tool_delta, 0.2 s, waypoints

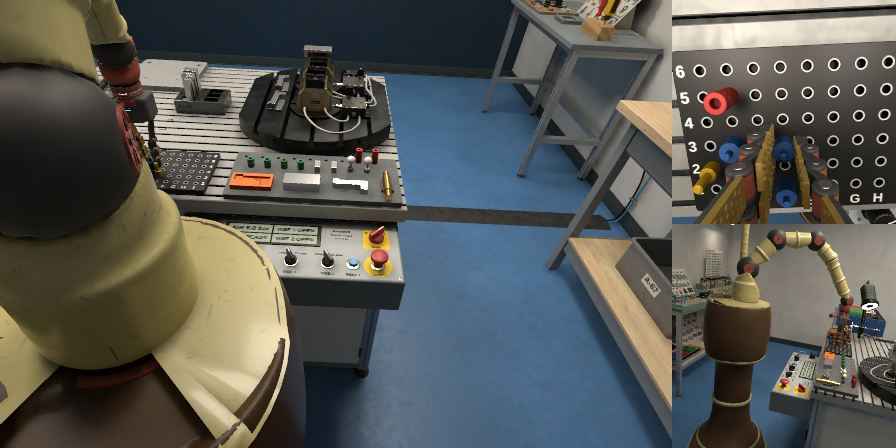R -448 566 836, 0 100 0, 100 0 -3, 18. Base. Camera 1505, 3 67 74, 100 -4 0

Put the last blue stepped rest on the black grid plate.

R500500504500500501482 B500500500
